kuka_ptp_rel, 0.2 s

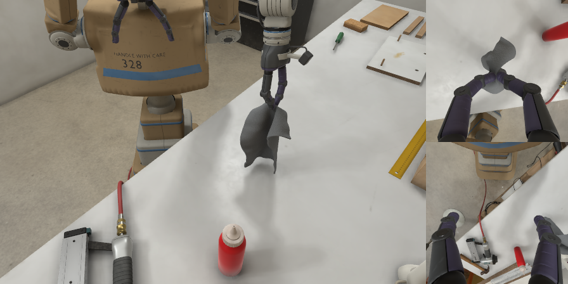R joints 166 -15 -131 58 23 100 163, 283 25 1204, 0 0 -100, 0 100 0, 126, tips 0 -74 146, 0 74 147. L joints 151 -12 128 76 73 48 -12, 473 351 1110, 26 4 -96, 69 -71 15, 0, tips 0 7 145, 0 -9 145. Torso joints 397. Camera 1035 155 1569, -69 5 -72, 8 100 0

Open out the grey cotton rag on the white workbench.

; hold
